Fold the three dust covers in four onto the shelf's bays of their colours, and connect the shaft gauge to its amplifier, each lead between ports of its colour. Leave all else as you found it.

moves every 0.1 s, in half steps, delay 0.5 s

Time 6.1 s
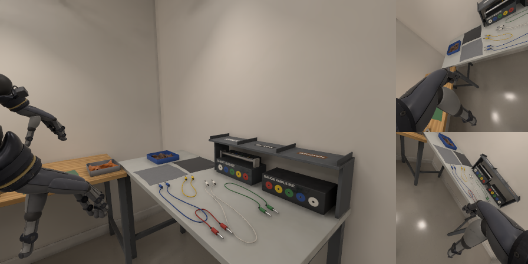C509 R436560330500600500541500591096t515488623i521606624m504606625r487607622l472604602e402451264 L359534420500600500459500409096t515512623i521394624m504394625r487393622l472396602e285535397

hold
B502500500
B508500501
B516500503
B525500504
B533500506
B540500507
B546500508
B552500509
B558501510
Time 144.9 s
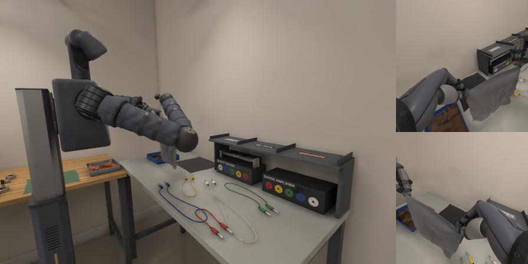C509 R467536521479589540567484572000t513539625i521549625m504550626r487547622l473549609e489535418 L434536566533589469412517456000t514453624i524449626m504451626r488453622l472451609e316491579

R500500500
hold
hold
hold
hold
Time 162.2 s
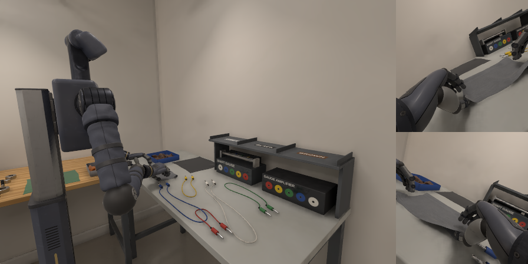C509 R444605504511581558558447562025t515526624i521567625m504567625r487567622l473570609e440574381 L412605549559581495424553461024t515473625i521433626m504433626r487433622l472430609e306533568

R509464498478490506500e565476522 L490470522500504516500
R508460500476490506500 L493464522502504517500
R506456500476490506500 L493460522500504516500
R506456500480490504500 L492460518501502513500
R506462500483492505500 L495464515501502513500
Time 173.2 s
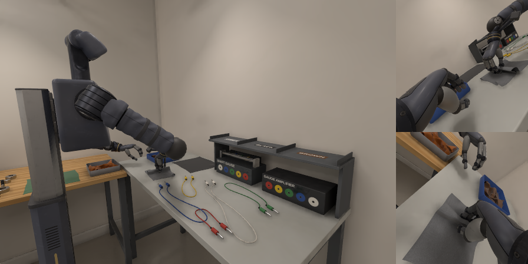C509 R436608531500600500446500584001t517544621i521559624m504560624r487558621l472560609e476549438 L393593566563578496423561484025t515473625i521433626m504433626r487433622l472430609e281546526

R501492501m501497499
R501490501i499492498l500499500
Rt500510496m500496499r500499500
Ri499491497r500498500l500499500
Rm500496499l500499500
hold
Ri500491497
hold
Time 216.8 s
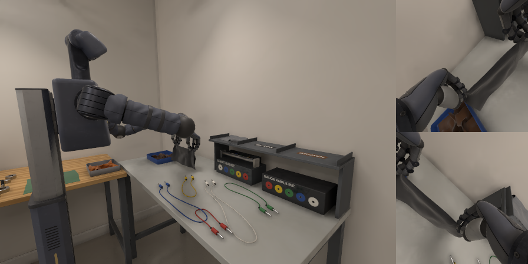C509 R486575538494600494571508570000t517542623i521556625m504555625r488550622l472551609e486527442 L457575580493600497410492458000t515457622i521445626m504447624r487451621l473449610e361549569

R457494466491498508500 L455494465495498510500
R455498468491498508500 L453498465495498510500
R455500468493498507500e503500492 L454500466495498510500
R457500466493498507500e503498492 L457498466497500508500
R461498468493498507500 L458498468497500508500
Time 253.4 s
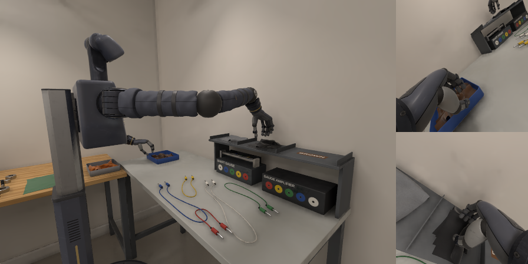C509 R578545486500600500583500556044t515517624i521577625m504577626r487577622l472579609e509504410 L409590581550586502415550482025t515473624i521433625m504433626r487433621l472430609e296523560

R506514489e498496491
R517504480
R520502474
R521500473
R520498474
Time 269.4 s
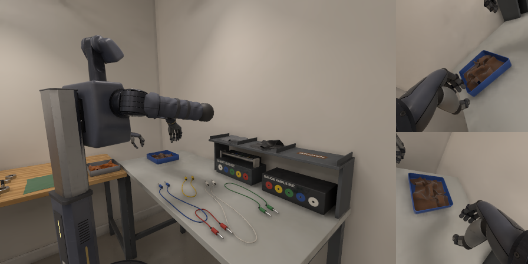C509 R456564562500600500520500598044t515517624i521577625m504577625r487577622l472579609e508515480 L384582603522597514414526456025t515473624i521433625m504433626r487433621l472430609e282529551

L503476492496514506500e508486514
L503480490496514506500e507488512
L501484491498512505500e506490509
L500488494499508503500e502494504
L500492496498504501500e502494504
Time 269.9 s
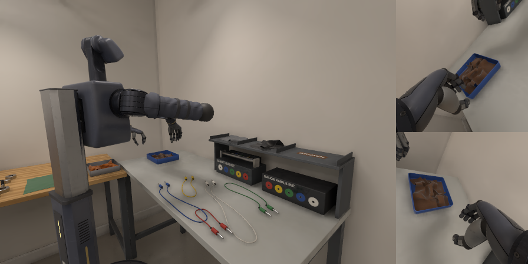C509 R456564562500600500520500598044t515517624i521577625m504577625r487577622l472579609e508515480 L387575601512599505405513470025t515473624i521433625m504433626r487433621l472430609e286524559

L501494497498502501500
hold
L500500500
hold
hold
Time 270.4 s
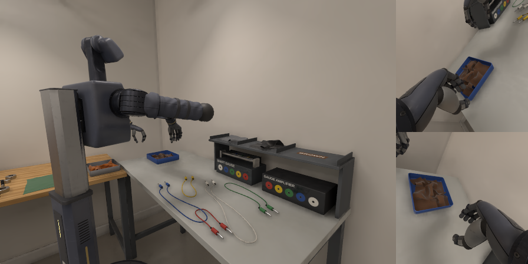C509 R456564562500600500520500598044t515517624i521577625m504577625r487577622l472579609e508515480 L387571599509600502403509479025t515473624i521433625m504433626r487433621l472430609e287522561

R483502511t500502500m500499500r500499500l500499500 L507500506500502500500t500504500i500497500m500496500r500496500l500497500
R466504523500502500500t500507499i500497500m500498499 L515502511499504503500
R457510533500504500500t500502500i500499500m500499500 L522504517500506504500t500503500
R456516535t500499500 L524506521500508504500
R454520536500504500500 L525508520499508503500
R454520536e459512547 L527510519499508503500
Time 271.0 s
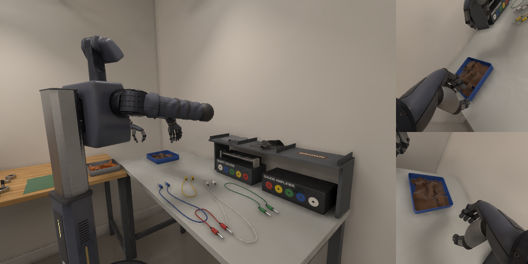C509 R455564563500600500520500598044t515518624i521577625m504576625r487577622l472578609e507515481 L387571599508600502402509480026t515474624i521432625m504433626r487432621l472430609e288522561

R457524537500504500500e458510545 L527512519500508504500
R459528538e459514538 L525514520502508504500
R461532536500504500500e458518534 L525516518502508504500
R461534531e460520529 L525520518500508504500
R464538528503502501500e461522527 L524526516500506504500
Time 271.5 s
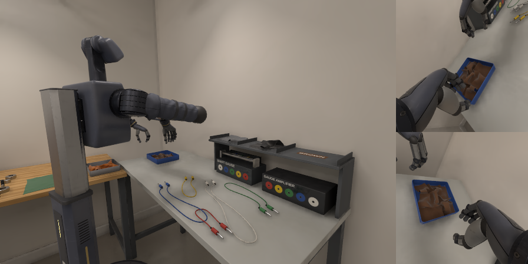C509 R443569572500600500523500597041t515519624i521575625m504576625r487576622l472578609e498518493 L394573604505600500401505486032t515477624i521430625m504430626r487429621l472427609e297530566

R467542526 L524532516501506502500
R472542522 L523538514501506502500
R473542519 L522542511501504502500
R476542516 L518542508501504502500
R480536515 L516538507
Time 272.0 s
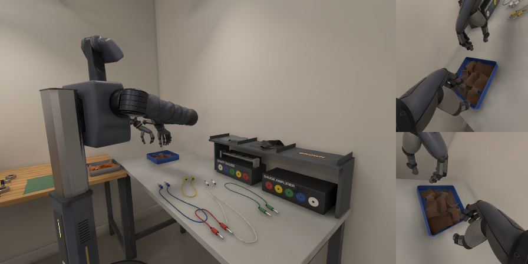C509 R432578581500600499525501597041t515519624i521575625m504575625r487576622l472578609e486523503 L400578609501600499400501493032t515477624i521430625m504430626r487429621l472427609e307536570

R489522509 L510524504
hold
hold
hold
L499500498500502500500
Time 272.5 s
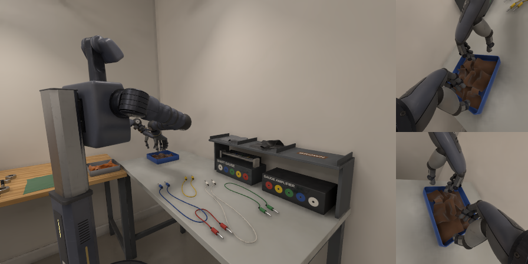C509 R426589587500600500526500597041t515519624i521575625m504575625r487576622l472578609e478529507 L405589612500600500400500498032t515477624i521430625m504430626r487429621l472427609e315541571

R502502499 L500502500
R503508501 L501508502500500500500
R503514503 L501514502
R503520503 L501520502
R503524501 L501522502
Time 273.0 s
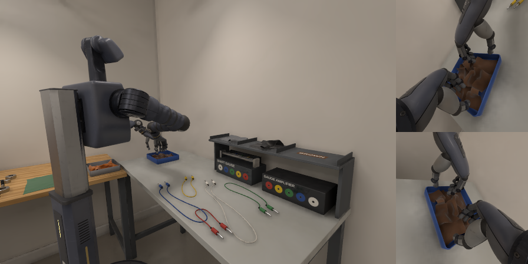C509 R425590587500600500526500597041t515519624i521575625m504575625r487576622l472578609e477530507 L406590612500600500400500498032t515477624i521430625m504430626r487429621l472427609e316541571

R503526501 L501524502
R503526503e494506500 L501524502
R503524501 L500526500
R503524501 L498528501
R500526500 L499528498
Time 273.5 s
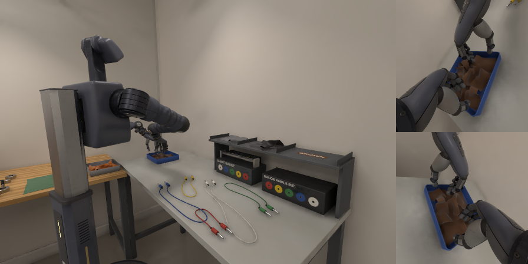C509 R426594588500600500526500597041t515519624i521575625m504575625r487576622l472578609e476532506 L406594613500600500400500498032t515477624i521430625m504430626r487429621l472427609e317543570

R500528500 L500526500
R499528498 L500524500
R500524500 L501520502
R498522501 L501520502
R497518499 L500518500
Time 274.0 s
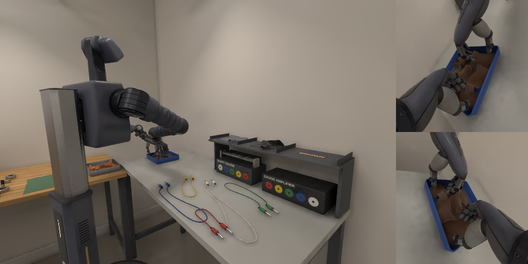C509 R426601588500600500526500597041t515519624i521575625m504575625r487576622l472578609e474535506 L406601613500600500400500498032t515477624i521430625m504430626r487429621l472427609e318545569

R499512498
L499506498
Li500499500
Rt499499501
hold
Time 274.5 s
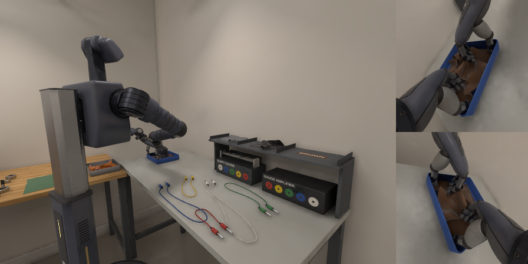C509 R426607588500600500525500597041t515519624i521575625m504575625r487576622l472578609e472538505 L406607614500600500400500498031t515477624i521430625m504430625r487429621l472427609e320548568

R502506499i500500501
Rt500498500
Li499499501m501499501
Lm501498501
Rt500507500i500492500m500493500r500493500l500494500 Lt500495500i500504500m500504500r500505500l500505500
Rt500512500i500487500m500488500r500488500l500488500 Li500506500m500505500
Rt500512500m500488500r500488500l500488500 Lr500505500l500505500
Rt500505500m500494500r500495500l500495500 Lt500496500i500505500m500505500r500505500l500504500
Rt500504500m500497500r500497500l500497500 Lt500496500
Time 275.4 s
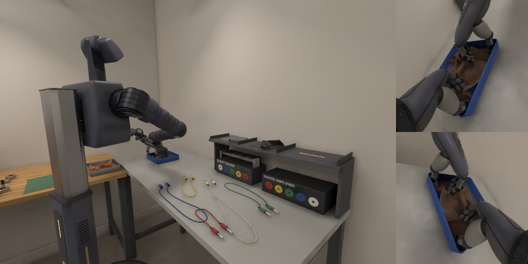C509 R426607588500600501525499597042t515518624i521575626m504575625r487576622l472578609e472538505 L406607613500600500400500498031t515477624i521430626m504430625r487429621l472427609e320548568

Rt500503499i500496499m500499499r500493500l500493500 Lt500499500i500501500m499500500r500505500l500505500
Rt501508498i500494498m500497499r500492500 Lt500495499i500504499m500501500r500506500l500506500
Rt501509497i500493498m500497499l501494500 Lt500491497i500506498m500502499
Rt501513496i500492498m500496499 Lt501486496i500508498m500504499l500503500
Rt501512496i499493498m500496499r500499500 L498504501t501486495i500508498m500504499
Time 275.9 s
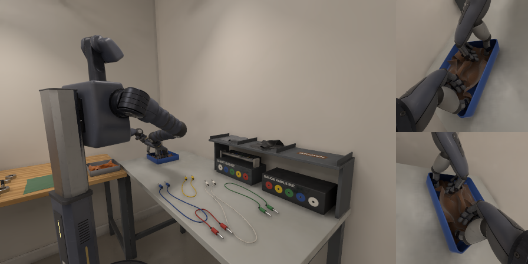C509 R426607588500600501525499597018t515529625i521563626m504563626r487564622l472566609e472538505 L406607613500600500400500498018t515471624i521437625m504437625r487437621l472435609e320548568

Rt501509497i499494498r500499500l500499500 Lr500501500l500501500
Rt501509497m500497499r500498500l500498500 Lt501492497i499506498m500502499r500502500l500502500
Ri500494498 Lt501492498m500502500
Rt501510497i500493498m500497499r500498500 Lr500502500l500502500
Rl500499500 Lt501492497i500507498m500502500
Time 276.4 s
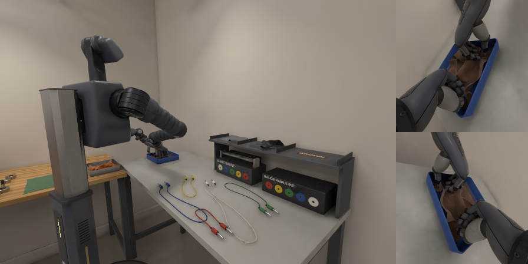C509 R426607588500600501525500597001t516540622i521555624m504558624r487556622l473557609e472539505 L406607613500600500400500498002t516459621i521444624m504441624r487443621l472441609e320548568

Rm500496499 Lt502491497i500508498m500502500r500502500l500502500
Rt501510496i500492497r500498500l500498500
R502500499t501511496i500491497 L501498502m500501500
R502494499m501496499 L500492500t501490496i499509497m500502499r500502500l500502500
R501488502 L501488502t501492497i500508497m500501500
R501482502m501496499r500499500 L501484502t501497500i500505499m500499501
R500480500t501512495i499491497l500499500e507484506 L501480502t501499500i500504499
R501478497m500496498 L502480499i499505499l500501500
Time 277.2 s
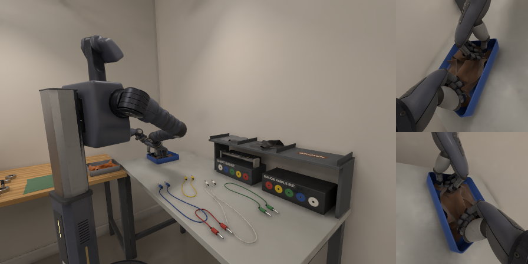C509 R426607588500600501525500597000t516541622i521555624m503557624r487553622l473554610e472538505 L406607613500600500400500498000t515458622i521444625m504445623r487447621l472444609e320548568

R501480497m500496498 L501480497t500498499r500501500
R502480499 L499480498m500501500
R501482497500502500500i499490497 L497480499500498500500l500501500
R501482497m500496499 L498480501t501496499
R501482497t501513495r500499500 L498480501i500505498
